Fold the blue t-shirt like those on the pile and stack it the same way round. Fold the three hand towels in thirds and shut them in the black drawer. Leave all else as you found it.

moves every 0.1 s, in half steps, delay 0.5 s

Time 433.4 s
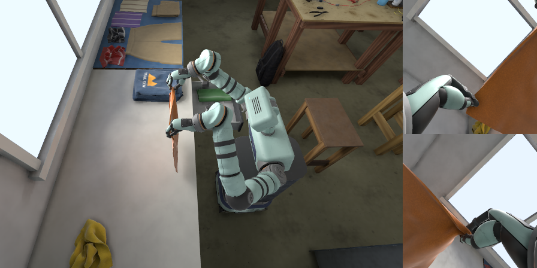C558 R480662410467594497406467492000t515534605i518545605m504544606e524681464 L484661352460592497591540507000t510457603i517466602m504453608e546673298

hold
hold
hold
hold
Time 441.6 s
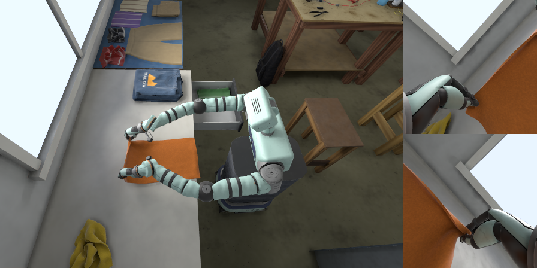C558 R412762403466594498406466493000t515534605i518545605m504543605e513730444 L417760344466594498594534507000t510457603i517466602m503453608e522725317

B521500500
R498502502 B531500500
B534500500
B529500501
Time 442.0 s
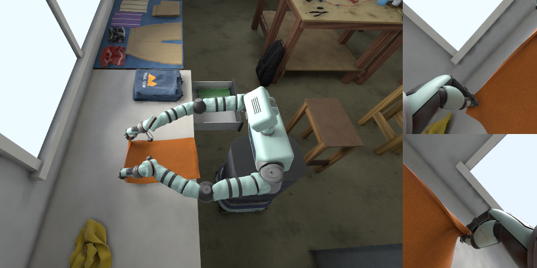C558 R412761403466594498406466493000t515534605i518545605m504543605e512730445 L417760344466594498594534507000t510457603i517466602m503453608e522725316

B517500501
hold
hold
hold
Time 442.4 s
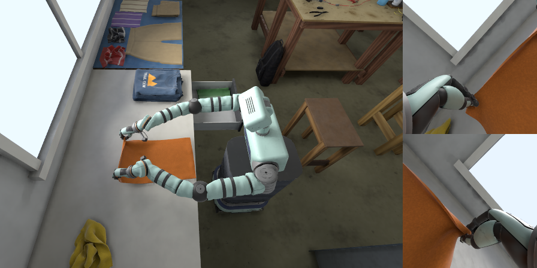C558 R402761403466594498406466493000t515534605i518545605m504543605e505730443 L407761343466594498594534507000t510457603i517466602m503453608e514725317

hold
hold
hold
hold
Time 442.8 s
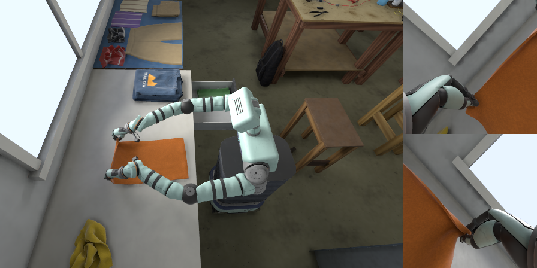C558 R395761402466594498406466492000t515534605i518545605m504543605e496730444 L400760343466594498594534508000t510457603i517466602m503453608e506725314

hold
hold
hold
R512490501 L514488501
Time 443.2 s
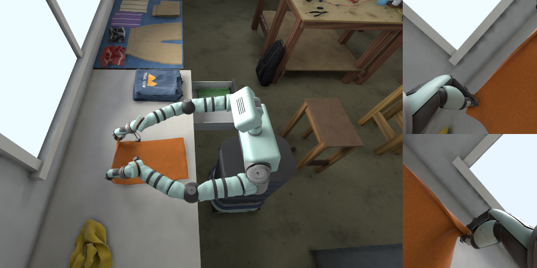C558 R395762402466594498406466492000t515534605i518545605m504543605e496730443 L400761343467594498594533508000t510457603i517466602m503453608e506725315

R522480502500498498500 L526474504500498500500
R528474502 L532468502
R530476502498498498500 L534468501500496500500
R532480502498496496500 L536470503498496500500
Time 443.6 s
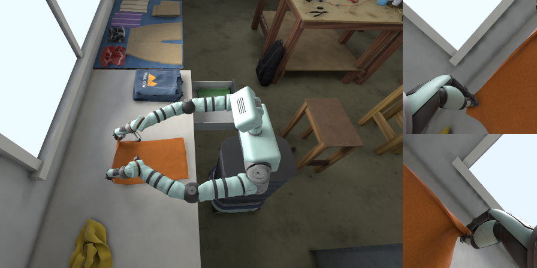C558 R396761402466594498406466492000t515534605i518545605m504543605e496730443 L401760343466594498594534508000t510457603i517466602m503453608e506725315

R532482504500496496500 L538472505
R534484505 L540476505500498500500
R538486503500498498500 L542480505500496500500
R540488503500496498500 L546482507
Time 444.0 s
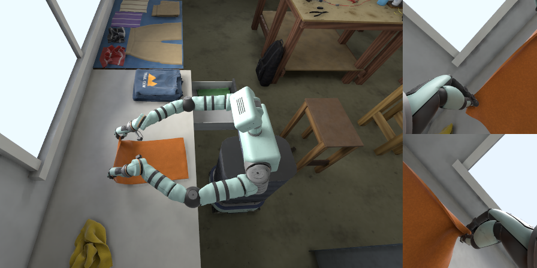C558 R399758402467594498406467491000t515534605i518545605m504543605e496730448 L405756343466594498594534509000t510457603i517466602m503453608e507723310

R542488505 L550484508500498502500
R546492505498498498500 L554486508500498504500e512494473
R546492505 L554490506e512492475
R548496508500498500500 L552494506500498502500
